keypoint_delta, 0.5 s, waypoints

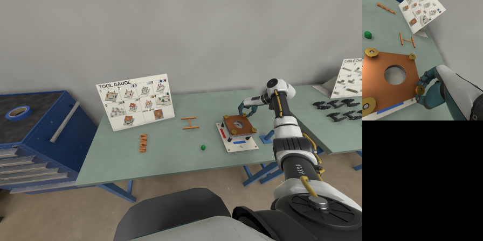R 393 539 524, 1 100 0, -83 1 56, 21, tips 15 26 124, 24 61 126, 7 62 126, -10 40 65, -21 39 59. Base. Head -12 48. Camera 1502, 0 75 66, 100 0 0

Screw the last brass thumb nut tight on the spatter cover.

R501500499470501499528500504t502519494i497487496m499489495r500500494l501501496 B500499500 E499499
